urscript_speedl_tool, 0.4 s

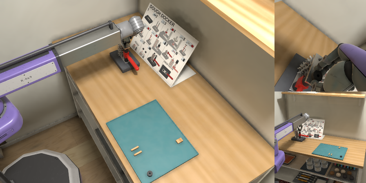R -61 1008 1160, 0 100 0, -40 0 92, 19, tips 15 30 121, 24 63 123, 6 63 123, -8 29 68, -16 30 59. Base. Camera 1172, 0 78 63, 100 0 0

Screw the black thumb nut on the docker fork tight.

speedl(in_tool([-0.001, -0.002, 0.000, 0.01, 0.01, 1.11]), a=5)
rq_move(246)
set_thumb([0.000, 0.003, -0.002])
set_index([0.000, 0.000, 0.000])
set_middle([0.000, -0.003, -0.002])
set_ring([0.000, -0.002, -0.006])
set_little([-0.001, 0.002, -0.004])
set_base([0.000, 0.000, 0.000])
